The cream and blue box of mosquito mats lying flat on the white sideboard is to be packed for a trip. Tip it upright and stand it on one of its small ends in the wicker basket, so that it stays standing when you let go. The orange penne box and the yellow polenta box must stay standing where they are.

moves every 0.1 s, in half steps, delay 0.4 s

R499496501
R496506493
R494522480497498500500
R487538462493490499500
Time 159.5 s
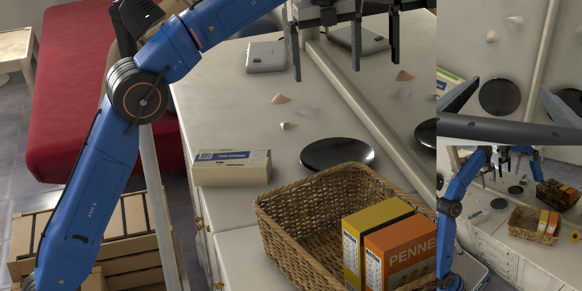C529 R540675639500600500598500517128

R480550449490476499500
R476544448490452496500
R479530459493428496500
R480518472493412496500
R482514479494408494500
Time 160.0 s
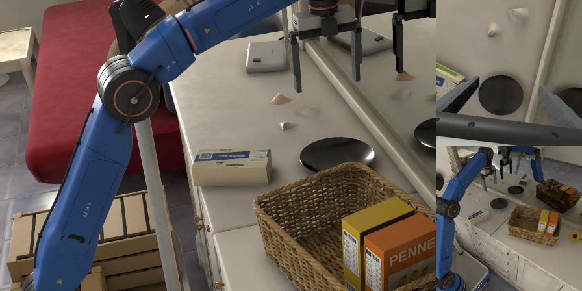C529 R538682632500600496597501525128

R480512480494408494500
R477508480497408494500
R476508482497408494500
R475506483499408493500
R473506484499410493500
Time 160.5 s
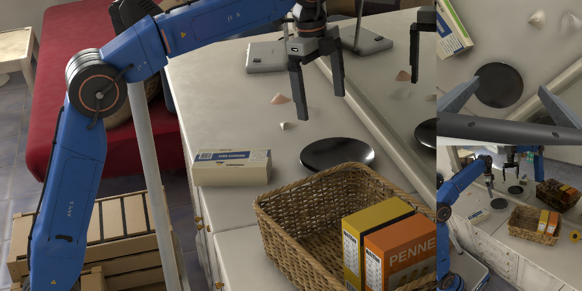C529 R533689623508600494557500582128

R472504486500410494500
R469502489500410494500
R469500489503410494500
R467500490503412494500
R467500490503412494500
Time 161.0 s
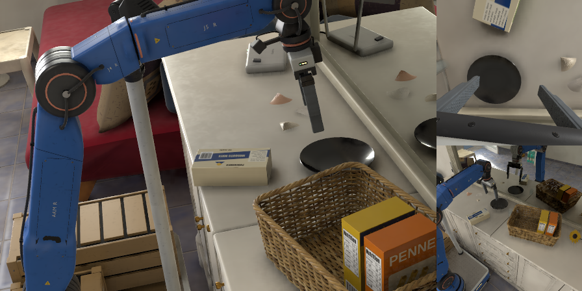C529 R527691619514599503481500598128

R466500491504414496500
R465498490506414497500
R465498490504414499500
R463498491504414499500
R463498491506416500500
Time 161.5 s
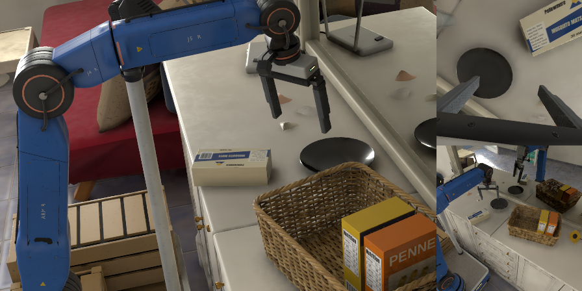C529 R520692616512598517418500557128

R463498491506418500500
R463498489506418500500
R462498490506418503500
R463498489504418504500
R465498487504420504500
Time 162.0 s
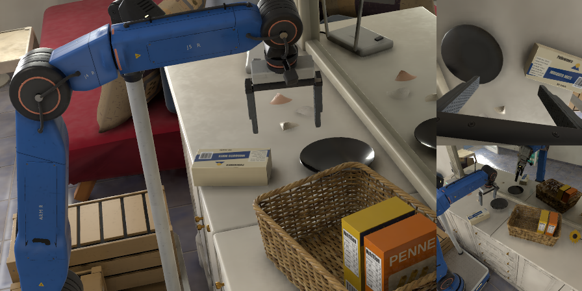C529 R511693613497597525401500486128

R465500487504420504500
R465502484503420506500
R468504484503426506500
R473506484503436506500
R479510484501450504500
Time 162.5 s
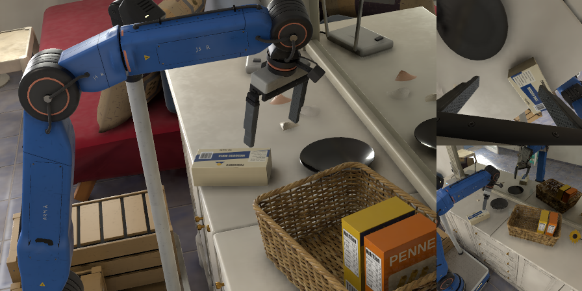C529 R502693609478595520434500425128

R483514486500464503500
R489510489499480501500
R493504496499492501500
R497498500
R499496501500500500500
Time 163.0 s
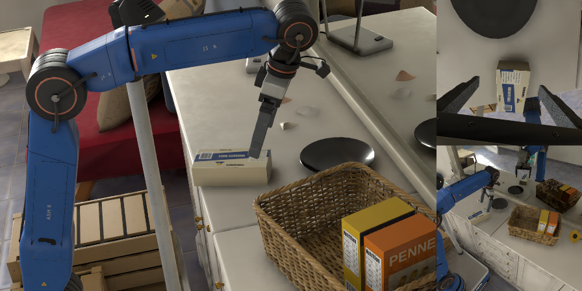C529 R496696605467594507479500402128

R499496501
R497500503
R496514501
R494530500
R492548500
R490556501
